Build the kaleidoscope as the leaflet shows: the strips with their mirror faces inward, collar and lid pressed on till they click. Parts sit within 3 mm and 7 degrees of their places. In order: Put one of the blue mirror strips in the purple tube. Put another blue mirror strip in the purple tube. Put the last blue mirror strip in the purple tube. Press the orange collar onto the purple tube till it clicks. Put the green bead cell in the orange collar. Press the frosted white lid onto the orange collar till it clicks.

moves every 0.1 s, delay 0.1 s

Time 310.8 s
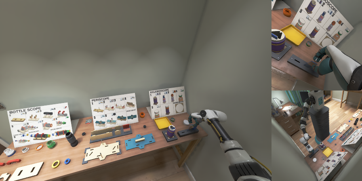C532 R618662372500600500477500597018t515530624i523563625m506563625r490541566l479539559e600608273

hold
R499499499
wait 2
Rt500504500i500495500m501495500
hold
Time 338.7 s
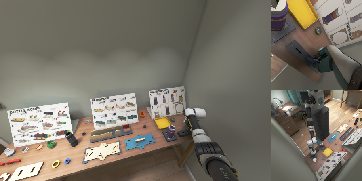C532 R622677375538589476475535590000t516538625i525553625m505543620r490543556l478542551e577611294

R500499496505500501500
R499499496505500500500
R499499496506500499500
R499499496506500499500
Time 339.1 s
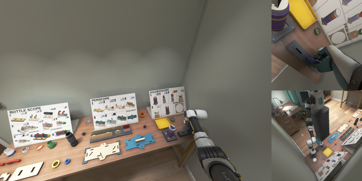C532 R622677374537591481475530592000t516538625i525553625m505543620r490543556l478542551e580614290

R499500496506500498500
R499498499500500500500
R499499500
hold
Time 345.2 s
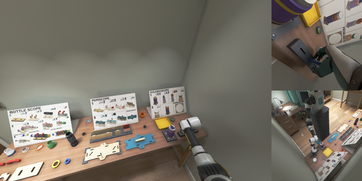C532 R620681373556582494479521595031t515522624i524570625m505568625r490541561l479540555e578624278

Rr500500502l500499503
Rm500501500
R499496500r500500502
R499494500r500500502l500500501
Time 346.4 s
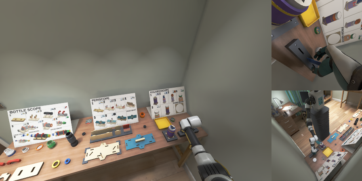C532 R620679373556582494479521596032t515523624i524570626m506570625r490540566l478539559e578624278

R499463500501500501500
R498460499502500504500
R499455499506500510500
R500454497509500515500
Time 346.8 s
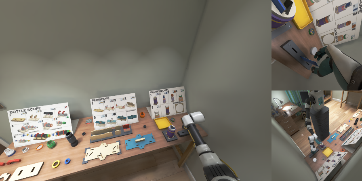C532 R620666374554584496479519596032t515523624i524570626m506570625r490540566l478539559e582622276

R500460495511500517500
R499468495511500516500
R497481496507500511500
R498490499503500506500
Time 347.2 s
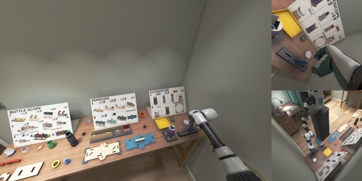C532 R619653373537593508477501597032t515523624i524570626m506570625r490540566l478539559e597615268

R498497500
hold
hold
hold
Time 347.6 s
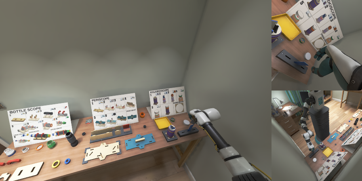C532 R619652373533594509477500597032t515523624i524570626m506570625r490540566l478539559e600612266

hold
B499496503
B496490508
B493482513
B491476518
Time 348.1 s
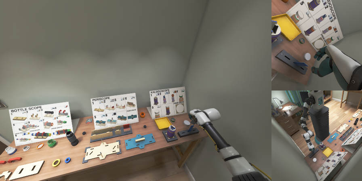C532 R620652373534594508477500597032t515523624i524570626m506570625r490540566l478539559e601612266

B489470523
B487465526
B486463528
B486462529
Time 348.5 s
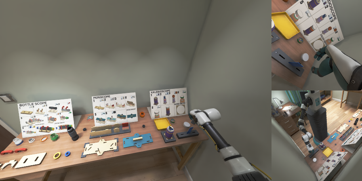C532 R620652373533594508477500597032t515523624i524570626m506570625r490540566l478539559e599612266

R497498499 B487462529
B487464527
B488469524
B490474520
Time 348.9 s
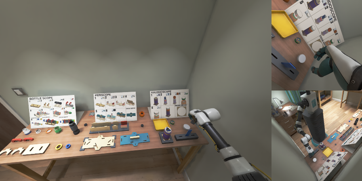C532 R618652373533594508477500597032t515523624i524570626m506570625r490540566l478539559e598612266

B493479515
B495486510
hold
hold
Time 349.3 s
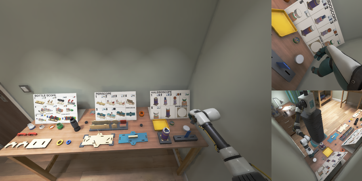C532 R618652373533594508477500597032t515523624i524570626m506570625r490540566l478539559e598612266

hold
hold
hold
hold
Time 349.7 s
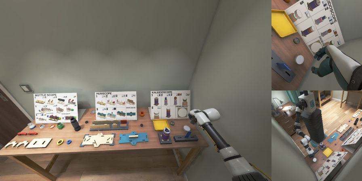C532 R619652373534594508477500597032t515523624i524570626m506570625r490540566l478539559e601612266

hold
hold
hold
R492499492500502500500t500505500i500494500m500495500
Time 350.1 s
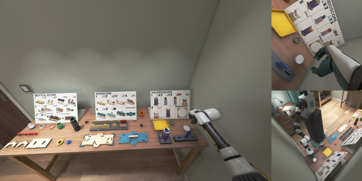C532 R619652373533594509477500597032t515523624i524570626m506570625r490540566l478539559e600612266

R485500484500505500500
R477501475500509500500
R473501471500511500500
R473502471500512500500t501508498i499495498m500496498r500500499l501501499
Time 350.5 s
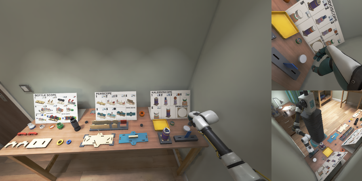C532 R613653367534594506484499599022t515528624i524564626m506565625r490540566l478539559e601613261

R476502475500510500500t500502499i500498499m500499499r500500501l501500500
R482502482499507500500t500506499i500496499m500496499r500500499l501501499
R486501487499504500500t501509498i500496499m500495499r500500497l500500497
R492500493i499496499r500500497l501500497
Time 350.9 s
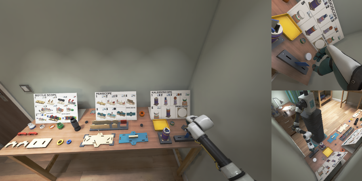C532 R605654358534594502496500600013t515533623i524561624m506562624r490540565l479539559e601616254

Rt499495501i500504501m500503501r500500501l500500502
Rl500500502
Rt499490503l500500503
Rr500500501l500500501
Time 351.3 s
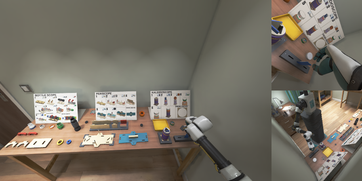C532 R604654357535594501497500600016t515532623i523563625m506563625r490540565l479539559e600617253

hold
hold
R498499501
hold
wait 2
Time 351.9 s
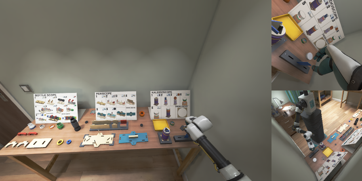C532 R604654357534594501497500600020t515529625i523564625m506564625r490540566l479539559e599618254

R499508500
R500516501
R501523500
R501522500
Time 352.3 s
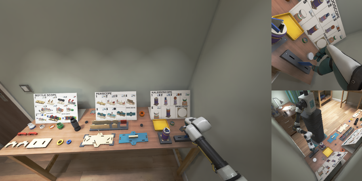C532 R604658358534594501497500600020t515529625i523564625m506564625r490540566l479539559e598620253

R500519499500500500500
R499514500
R499507500
hold
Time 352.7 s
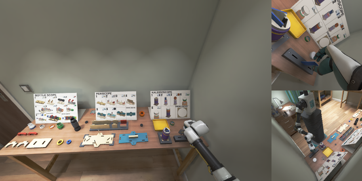C532 R605665357534594501497500600020t515529625i523564625m506564625r490540566l479539559e594623253

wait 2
Rt500507499i500496500m500496500
hold
Rt500506500i500495500m500496500
Rt500504500i500495500m500496500
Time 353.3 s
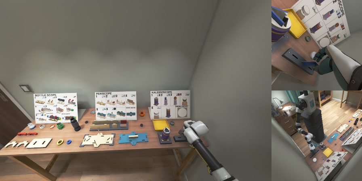C532 R605666358534594501497500600012t515534624i524561625m506561625r490540566l479539559e593623253

Rt500503500i500495500m500496500
Rt500504500i500495500m500496500
Rt500504500i500495500m500496500
Rt500504500i500495500m500496500
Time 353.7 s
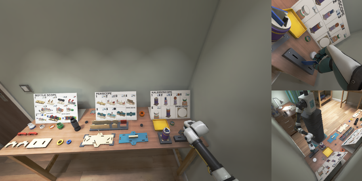C532 R605666357534594501497500600003t515538624i524555626m506556625r490540566l479539559e593623253

R499492500t500499500i500499500m500495500
R499481500t501508497i499496498m500498498r500500499
R499473502t501517493i498493496m500495496r500500497l500500498
R498472505500499500500t502524490i497490495m500493495l501500497
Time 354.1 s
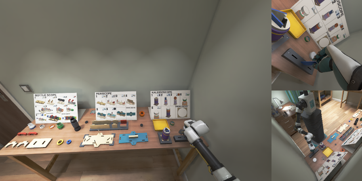C532 R605663358534594501497500600001t515537625i524553626m506553626r490540566l479539559e595622253

R495476510500493499500t502522491r500500497
R491478514500485498500t502520492r500500497l501501497
R487479515501476497500r500500497
R484479512502470496500i498489496r500500497l500500498
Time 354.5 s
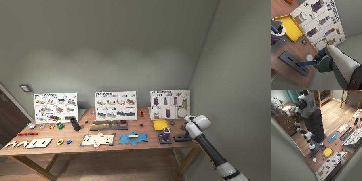C532 R603654361535594504488500599000t515540624i523554625m507554624r490540562l479539556e598619256

R481479508503466496500r500500497l500500498
R480480505503465496500
R478479502504465496500t503520492r500501497l500501498
R477479500504465497500
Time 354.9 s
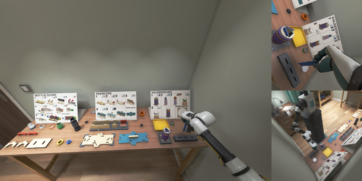C532 R597647365535591521450499586000t515540624i523553625m507554625r491540559l479540554e605611256

R475478497504465497500
R474478496504465498500m499491496r499501499l500501499
R474478495505464499500
R475480495505465499500
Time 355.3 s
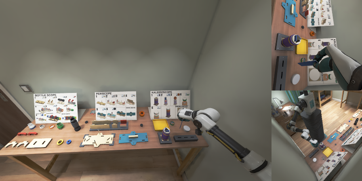C532 R588640365525588540417499556000t515540624i523553625m507554625r490541557l479541552e614598257

R476481493505465500500r500502499l500501499
R476483492505465500500
R478485491505464501500
R480487490505464501500
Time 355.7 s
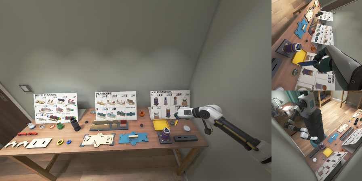C532 R579633364505585553401498514000t515540624i523553625m507554625r490543556l478542551e617588260

R482490489504464502500
R483493488504464503500
R486499486503468503500
R489506483503472502500
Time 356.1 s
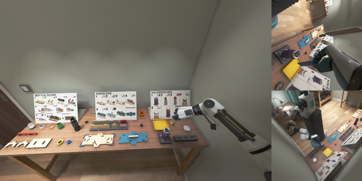C532 R571629360479581555405496469000t515540624i523553625m507554625r490543556l478542551e613594266

R493512484502481501500
R495515489501490501500
R498513495
R498507498499499500500
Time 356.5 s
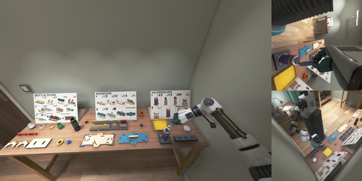C532 R568633354462578549418496444000t515540624i523553625m507554625r490543556l478542551e609600269

hold
hold
hold
R500502499500499500500
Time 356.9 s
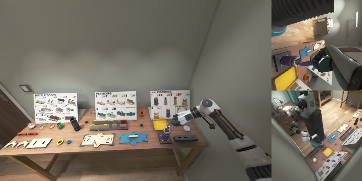C532 R568635354462579549418495443000t515540624i523553625m507554625r490543556l478542551e608600269

R501505499499497501500i498490496m498490495
R501507500499495501500
R501505501500493500500
R504504503500493500500
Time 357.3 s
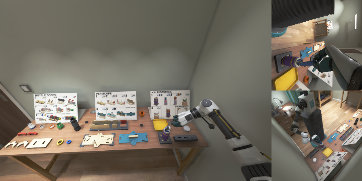C532 R568637354459579546421494440000t515540624i523554626m506554625r490543556l478542551e606602271

R507501504500494499500
R507499500
R506498494m500492496
R503498492499505499500
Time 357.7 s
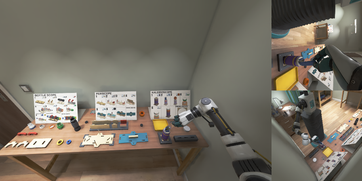C532 R571638355456579543425494434000t515540624i523554626m506554625r490543556l478542551e603604274

R498498495498510499500
R493497500495514497500
R489496506492515494500
R488496512488512492500
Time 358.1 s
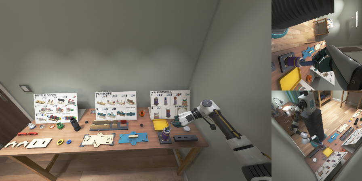C532 R570638354464582545417494445000t515540624i523554626m506554625r490543556l478542551e606602271

R488497515486507492500
R490499515487502493500
R491500512489500494500
R493502508493498495500
